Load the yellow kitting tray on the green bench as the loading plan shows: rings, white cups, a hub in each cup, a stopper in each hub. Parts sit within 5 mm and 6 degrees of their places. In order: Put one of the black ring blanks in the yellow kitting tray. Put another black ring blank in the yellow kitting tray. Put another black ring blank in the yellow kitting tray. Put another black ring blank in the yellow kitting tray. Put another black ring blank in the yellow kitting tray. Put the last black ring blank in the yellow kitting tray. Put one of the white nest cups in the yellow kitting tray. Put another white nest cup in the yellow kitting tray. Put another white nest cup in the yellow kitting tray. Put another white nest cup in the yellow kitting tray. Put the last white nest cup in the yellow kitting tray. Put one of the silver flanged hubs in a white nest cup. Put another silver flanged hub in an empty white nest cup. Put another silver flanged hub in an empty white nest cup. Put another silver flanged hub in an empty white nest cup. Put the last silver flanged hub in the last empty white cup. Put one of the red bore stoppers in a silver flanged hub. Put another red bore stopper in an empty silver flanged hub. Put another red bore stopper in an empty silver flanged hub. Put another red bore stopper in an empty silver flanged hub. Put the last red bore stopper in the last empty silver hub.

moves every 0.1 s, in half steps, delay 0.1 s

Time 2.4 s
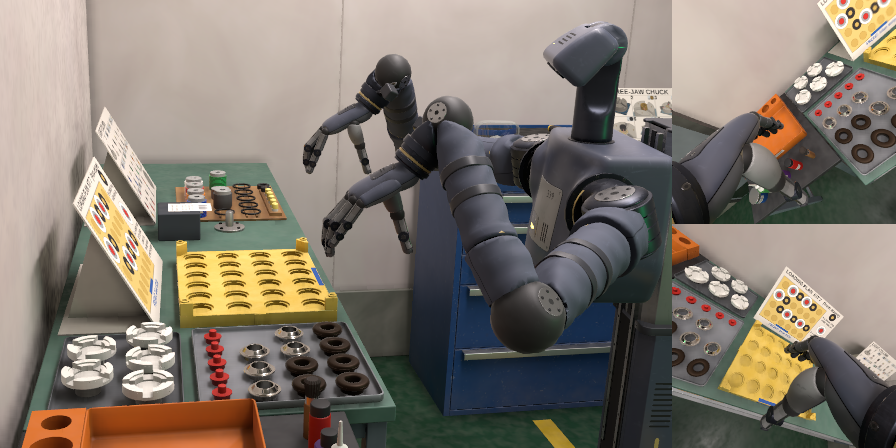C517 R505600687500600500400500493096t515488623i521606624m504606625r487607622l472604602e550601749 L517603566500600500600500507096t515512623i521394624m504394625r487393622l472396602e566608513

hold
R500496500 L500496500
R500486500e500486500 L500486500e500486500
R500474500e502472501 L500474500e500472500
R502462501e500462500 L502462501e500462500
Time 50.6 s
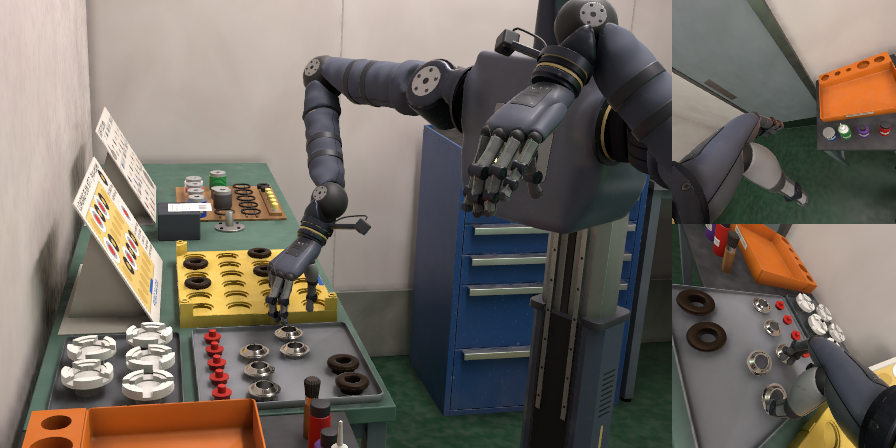C517 R489660636500600500437500422065t515507624i524586626m506587626r490540566l479539560e497558718 L553565501500600500576500565096t515512623i521394624m504394625r487393622l472396602e624571489

R568504422500474500500
R567506426500474500500
R562508432500476500500
R550512445500482500500
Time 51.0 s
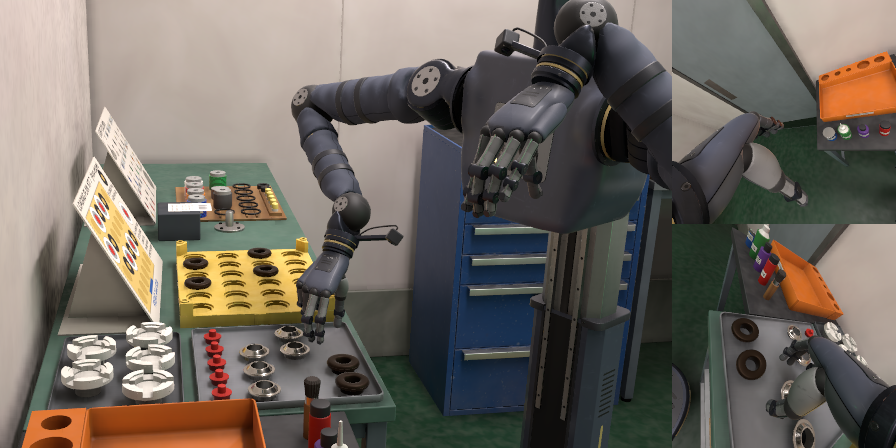C517 R504661619500600500453500412065t515507624i524586626m506587626r490540566l479539560e491573710 L553565501500600500576500565096t515512623i521394624m504394625r487393622l472396602e624571489

R535514460500486500500
R519510480
hold
hold
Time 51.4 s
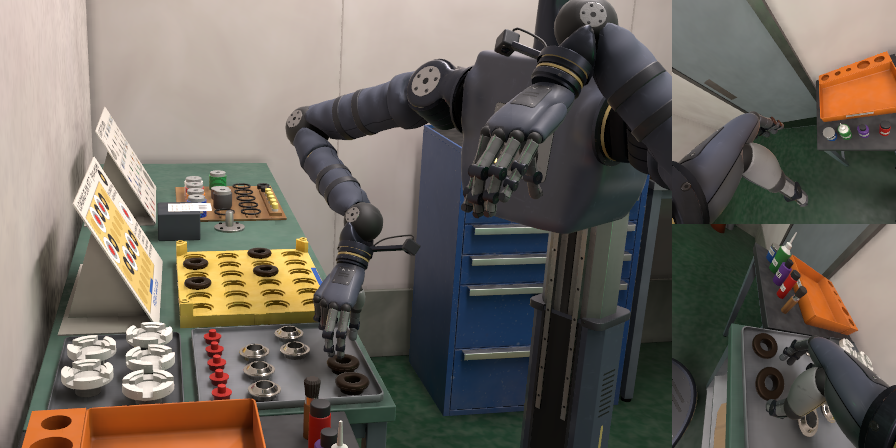C517 R510663612500600500461500408065t515507624i524586626m506587626r490540566l479539560e489583703 L553565501500600500576500565096t515512623i521394624m504394625r487393622l472396602e624571489

hold
hold
hold
R500518500
R500536500
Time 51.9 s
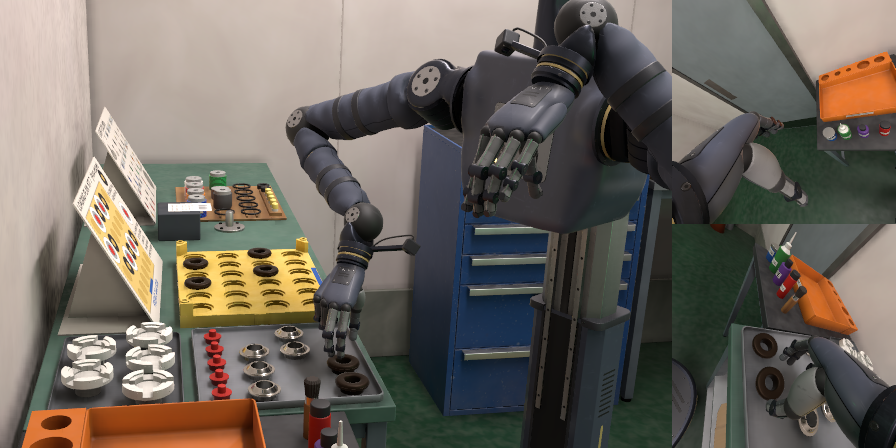C517 R510663612500600500461500408065t515507624i524586626m506587626r490540566l479539560e489583703 L553565501500600500576500565096t515512623i521394624m504394625r487393622l472396602e624571489

R500536500
R500528500t500504500i500497500m500496500
R500518500t500512500i500489500m500488500
Ri500489500m500488500
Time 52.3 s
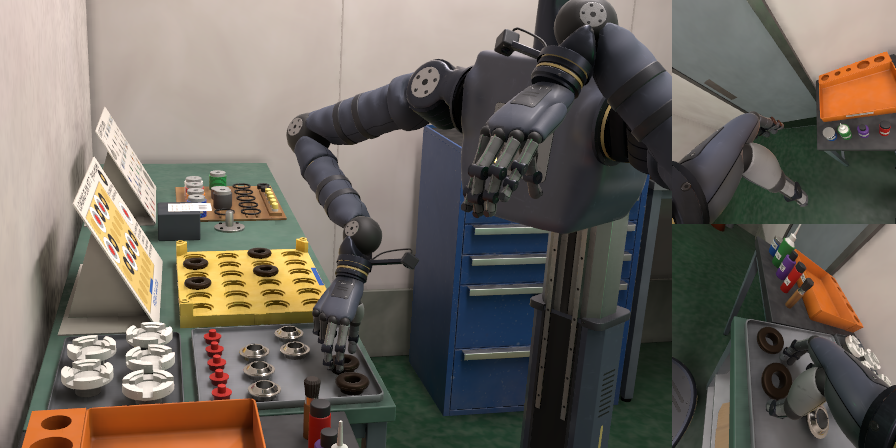C517 R510670612500600500461500408063t515508624i524586626m506586626r490540566l479539560e490587702 L553565501500600500576500565096t515512623i521394624m504394625r487393622l472396602e624571489

R500502500t500503500i499499500m500499500l500500499
Rt501508499i499499499m500499498r500500498l500500498
Rt501514498i499497499m500496498r500500497l501500497
Ri499495499r500500497
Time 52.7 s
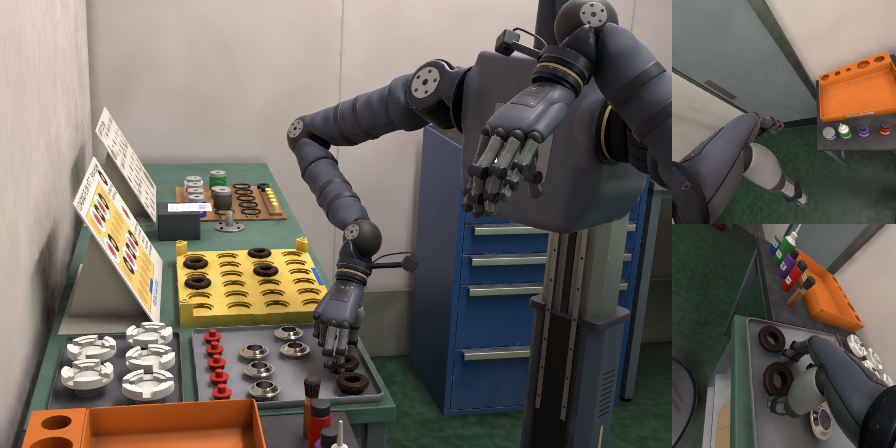C517 R510671612500600500461500408054t515512625i524581626m506581626r490540566l479539559e490588701 L553565501500600500576500565096t515512623i521394624m504394625r487393622l472396602e624571489

Rt501515499i499491500m500492499r500500497l501500497
R500496500m500491499r500500497
R500484500t501514498r500500497l500500498
R497470503r500500497l500500498
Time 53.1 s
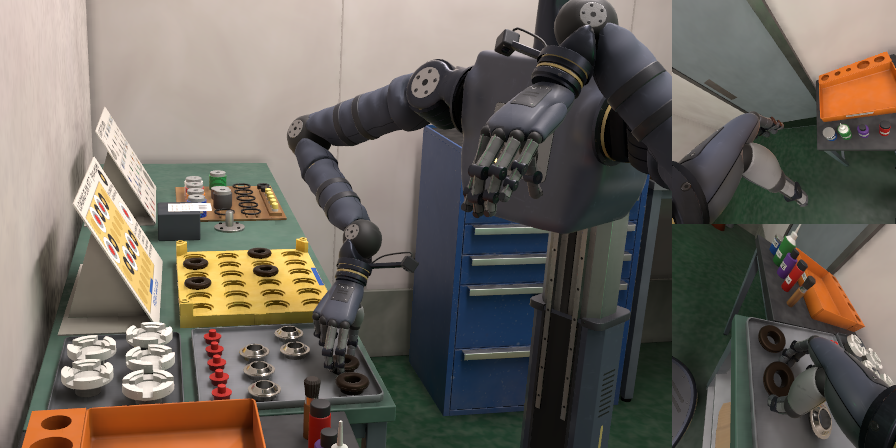C517 R510671612500600500461500408052t515514625i524581626m506581625r490540562l480539555e490587701 L553565501500600500576500565096t515512623i521394624m504394625r487393622l472396602e624571489

R481464525498508499500
R463466550498520499500t500516498i499493499m500493498r500501497l500501498
R450476570500526500500
R441484582500530500500
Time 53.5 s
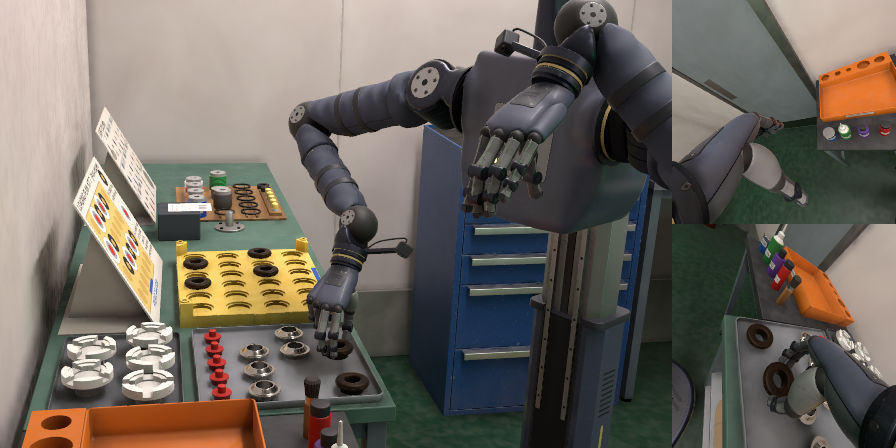C517 R506664618500600499454499411052t515513624i524580626m506580625r491540559l479539553e491579707 L553565501500600500576500565096t515512623i521394624m504394625r487393622l472396602e624571489

R436488584500532500500r499501499l500501499
R435490586500532500500
R435492586500532500500
R435492586502534501500t501515498r500501499l500501499
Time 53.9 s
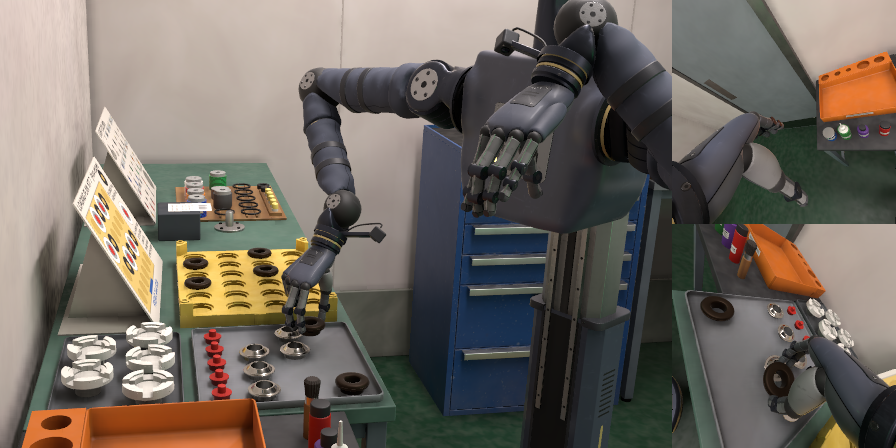C517 R492662636500600499435500424052t515513624i524580626m506581625r490541557l479541552e495563716 L553565501500600500576500565096t515512623i521394624m504394625r487393622l472396602e624571489

R438492585502534501500
R438492585500532500500e524452516
R437494587500532500500e524462514
R435496586500532500500e523468513
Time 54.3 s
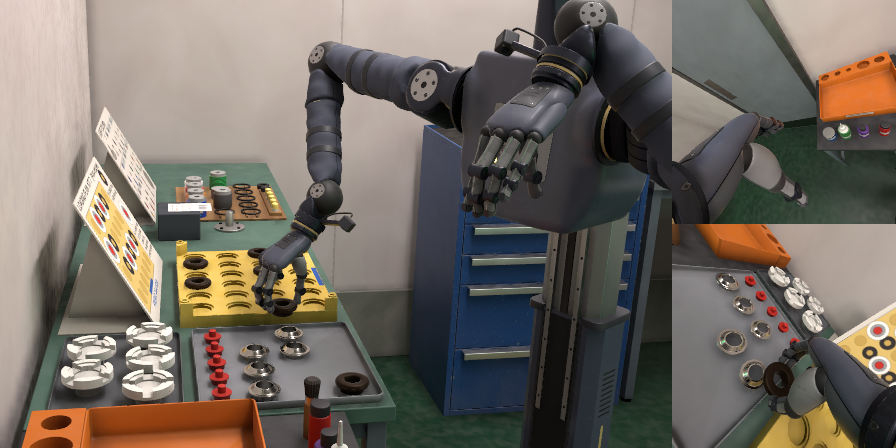C517 R478660655500600500418500443052t515513624i524580626m506581625r490542556l478542551e500550720 L553565501500600500576500565096t515512623i521394624m504394625r487393622l472396602e624571489

R437496587502532501500
R437496587502532501500
R439498581500530500500
R444500574500528500500
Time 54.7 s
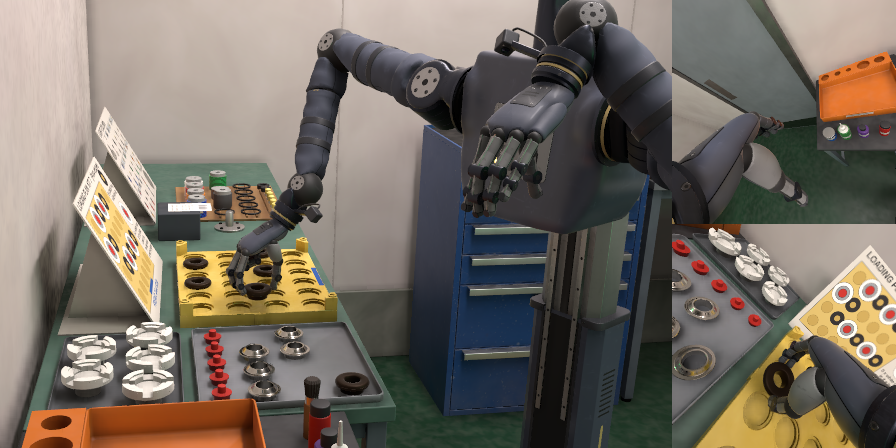C517 R464660674500600500406500465052t515513624i524580626m506581625r490542556l478542551e504544722 L553565501500600500576500565096t515512623i521394624m504394625r487393622l472396602e624571489

R456506560502524501500
R469510544502516501500
R483506521500508500500
hold
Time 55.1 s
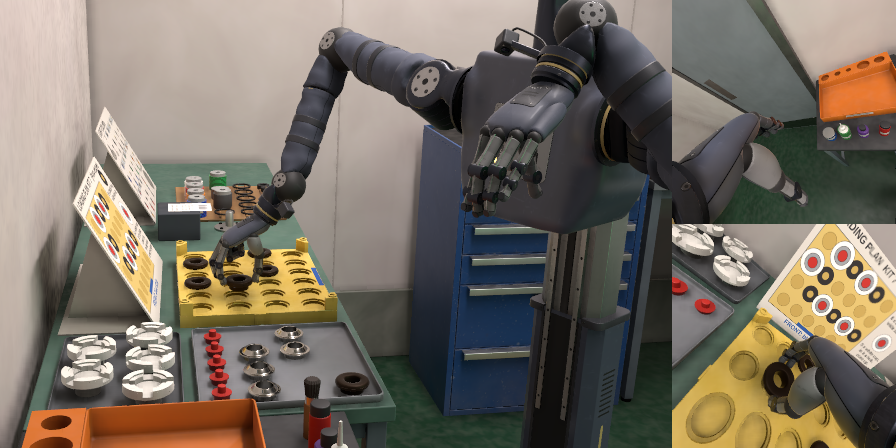C517 R454661688500600500402500481052t515513624i524580626m506581625r490542556l478542551e505544723 L553565501500600500576500565096t515512623i521394624m504394625r487393622l472396602e624571489

hold
R502498501
R502498501
R500500500
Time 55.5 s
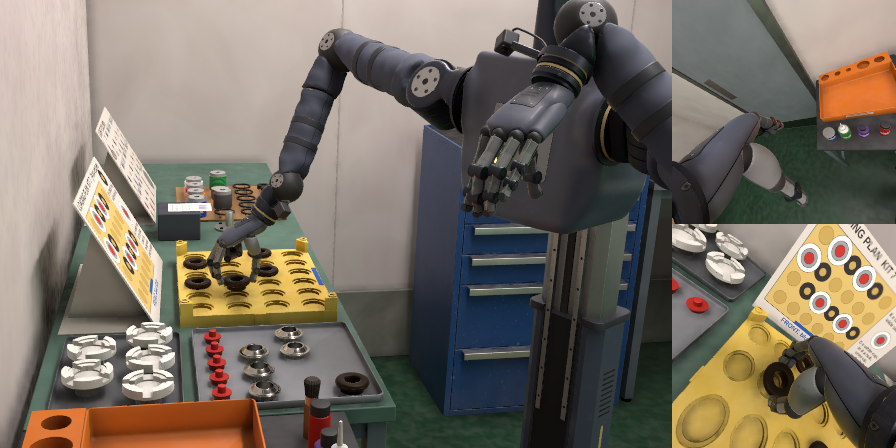C517 R453662688500600500402500482052t515513624i524580626m506581625r490542556l478542551e504544723 L553565501500600500576500565096t515512623i521394624m504394625r487393622l472396602e624571489

R500508500
R501516498
R501520498
R501518498
